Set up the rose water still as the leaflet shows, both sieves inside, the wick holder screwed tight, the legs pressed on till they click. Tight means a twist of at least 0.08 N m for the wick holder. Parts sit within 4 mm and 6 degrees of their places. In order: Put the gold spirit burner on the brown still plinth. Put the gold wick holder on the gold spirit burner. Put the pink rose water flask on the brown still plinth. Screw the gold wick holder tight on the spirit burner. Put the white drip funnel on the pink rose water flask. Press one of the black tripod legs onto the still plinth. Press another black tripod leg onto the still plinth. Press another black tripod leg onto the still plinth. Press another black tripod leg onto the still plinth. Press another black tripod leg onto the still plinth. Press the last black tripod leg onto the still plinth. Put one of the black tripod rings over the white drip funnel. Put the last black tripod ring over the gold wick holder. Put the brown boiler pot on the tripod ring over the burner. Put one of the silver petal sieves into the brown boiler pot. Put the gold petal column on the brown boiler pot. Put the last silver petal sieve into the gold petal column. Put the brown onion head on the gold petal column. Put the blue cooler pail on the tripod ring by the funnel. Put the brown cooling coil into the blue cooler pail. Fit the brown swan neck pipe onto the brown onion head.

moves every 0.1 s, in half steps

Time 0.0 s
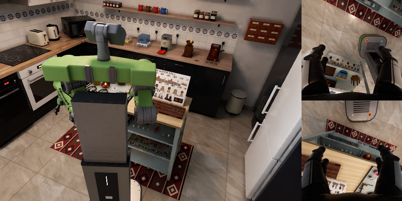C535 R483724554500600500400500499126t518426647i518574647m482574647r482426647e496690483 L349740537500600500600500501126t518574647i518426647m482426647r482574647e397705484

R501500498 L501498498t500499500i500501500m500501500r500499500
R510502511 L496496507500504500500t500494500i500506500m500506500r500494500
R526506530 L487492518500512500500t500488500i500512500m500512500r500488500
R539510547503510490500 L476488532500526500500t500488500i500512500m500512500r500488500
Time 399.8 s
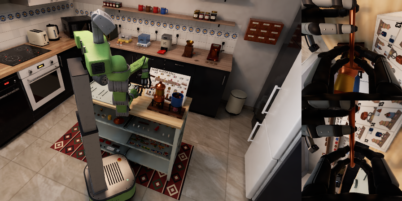C535 R485744650543494590531595492006t518490646i518512646m482511647r482489646e460716526 L502737643516594469552519583013t519514645i518485645m482486645r482514646e442686608

Lm500493501
Lt500505501
hold
L500494507t500506500i500494500m500494500r500506500
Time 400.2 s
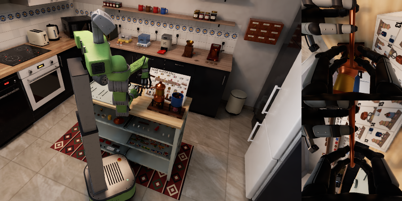C535 R485744650543493590530595492006t518490646i518512646m482511647r482489646e460716526 L502737643516594469552519583025t519520646i518480646m482480646r482520646e442686608

L497478512t500508500i500492500m500492500r500507500
L496464518
L496458518r500504500
L495468516
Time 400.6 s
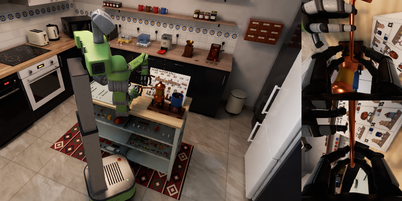C535 R485744650543493590530595492006t518490646i518512646m482511647r482489646e460716526 L501729645516594469552519584040t519528646i518472646m482472646r482527646e442682609

L498486511
L501500505
hold
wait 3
L503502502
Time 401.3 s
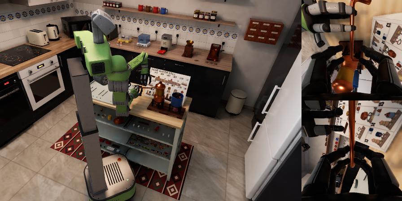C535 R485744650543493590530595492006t518490646i518512646m482511647r482489646e460716526 L501728646516594469552519583040t519528646i518472646m482472646r482528646e443680610

hold
hold
hold
R492492486
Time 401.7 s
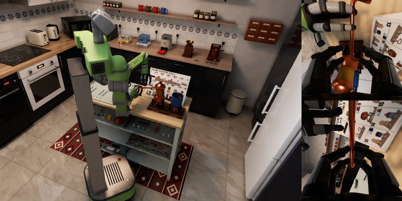C535 R485744650543493590530595492006t518490646i518512646m482511647r482489646e460716526 L501727646516594469552519583040t519528646i518472646m482472646r482528646e443680610

R480476467
R468460445503500499500
R460446431507500500500
R456438419508502502500
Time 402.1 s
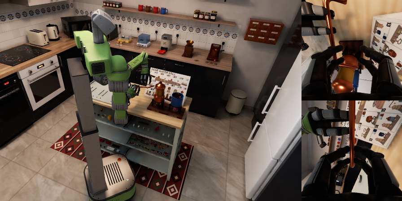C535 R478734637543492590530595494006t518490646i518512646m482511647r482489646e460721511 L501727646516594468552519583040t519528646i518472646m482472646r482528646e443680610

R456430415508502502500
R469422416509502501500
R488414420506502501500 L503502507500502500500t500504500i500496500m500496500r500504500
R516408432495504509500 L515490507502506497500t500509500i500491500m500491500r500509500
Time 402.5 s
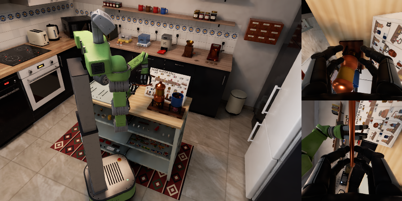C535 R472717619545490589527596497006t518490646i518512646m482511647r482489646e462723493 L501727646515594468552519583044t519530646i518470646m482470646r482529646e443680610

R538408446481504516500 L528472508506514494500t500514500i500486500m500486500r500515500
R553412462467504524500e504496470 L541454509509526489500t500517500i500483500m500483500r500518500
R557420472457502528500e497496510 L550442510511536486500t500518500i500481500m500481500r500519500
R564424483452500529500e492494559 L560432509514542481500t500518500i500481500m500481500r500519500
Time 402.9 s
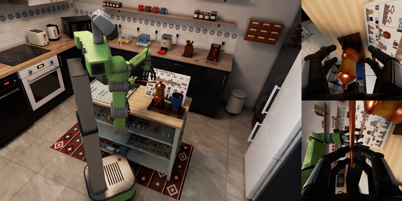C535 R483700610546520587510596473006t518490646i518512646m482511647r482489646e462722488 L510716647517594472569509572083t519550646i518451647m482451647r482549647e447675612

R575422489449500530500e498480607 L570420508517548475500t500517500i500481500m500481500r500519500
R584420493446500531500 L577420505518552471500t500514500i500485500m500485500r500515500
R589422496446500531500 L576430502518552471500m500490500
R590428499448500532500 L571448499517546473500
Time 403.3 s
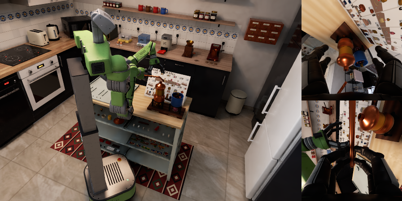C535 R500685608537558573491580441006t518490646i518512646m482511647r482489646e466714517 L525700647526593476590486542117t519567646i518434647m482433647r482567647e454666615

R581438502454502530500 L558466498516538477500
R572446504456502527500 L546482498514532481500i500499500
R570452505461502525500 L537490497512526484500
R573454507468502525500 L529494499509518489500
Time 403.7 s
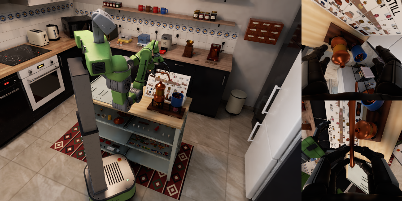C535 R515674607523582552477557421006t518490646i518512646m482511647r482489646e481689537 L534696645532592478594471519119t519567646i518432647m482432647r482567647e458664615

R580458511474502527500 L522498502505510491500
R598474524479502531500 L514500504503506495500
R612496535481504535500
R602540536484504535500
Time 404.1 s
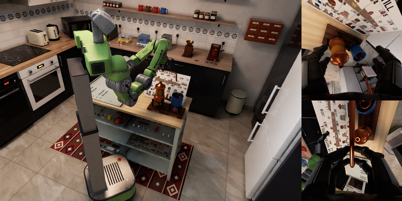C535 R534669611503593538464536414006t518490646i518512646m482511647r482489646e496665542 L536695645534592479594468515119t519567646i518432647m482432647r482567647e460664615

R578582533490504529500 L504506505
R546602524495502516500
R522596514
R506578506
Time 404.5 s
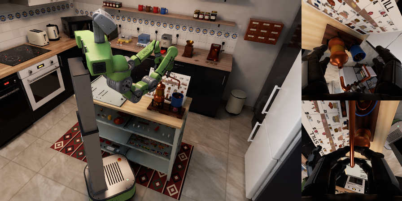C535 R543688614494594534460529413006t518490646i518512646m482511647r482489646e505669546 L537695645534592479594468515119t519567646i518432647m482432647r482567647e459665615

R500558504
R501532505
R503516507
Ri500477488r500523489
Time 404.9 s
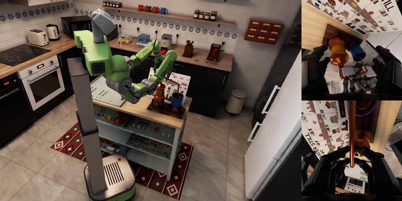C535 R542693614494594535460530413006t518490646i518512646m482511647r482489646e505675545 L536695645534592479594468515119t519567646i518432647m482432647r482567647e459664615

hold
hold
hold
hold
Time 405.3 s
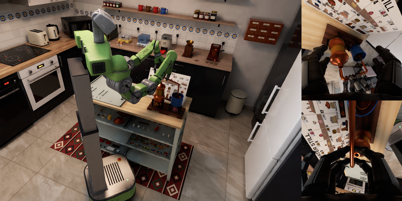C535 R542693614494594535460530413006t518490646i518512646m482511647r482489646e505675545 L537695645534592479594468515119t519567646i518432647m482432647r482567647e459664615

L500502504
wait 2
L502504504
hold
R504504505
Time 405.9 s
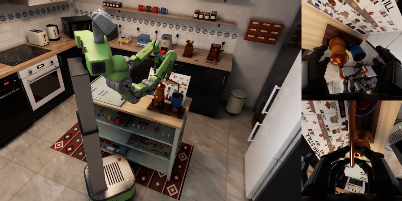C535 R542693614494594535460530413006t518490646i518512646m482511647r482489646e505675545 L536695645534592479594468515119t519567646i518432647m482432647r482567647e459664615

R506506501
R510508499499498502500
R510510499
R509510501498498499500
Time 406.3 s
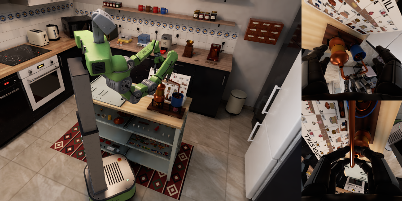C535 R543694613493594534461529413006t518490646i518512646m482511647r482489646e505675544 L536695645534592479594468515119t519567646i518432647m482432647r482567647e459664615

R505512503
R501514505
R501516505
R501516505
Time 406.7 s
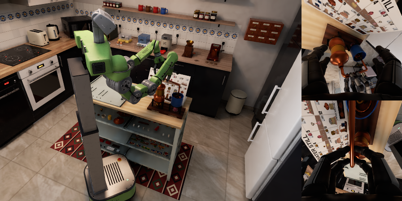C535 R544696613494594534461529412006t518490646i518512646m482511647r482489646e505677544 L536695645534592479594468515119t519567646i518432647m482432647r482567647e459664615

R502514504
R502512504
hold
hold
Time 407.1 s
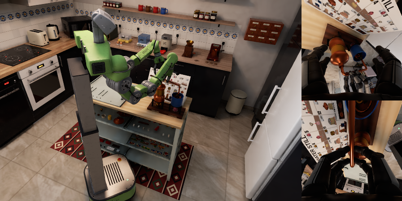C535 R544697613494594534462529412006t518490646i518512646m482511647r482489646e505678543 L536695645534592479594468515119t519567646i518432647m482432647r482567647e459664615

L502504504
hold
R501502505
R501494505
R501490505
R504490505501500503500
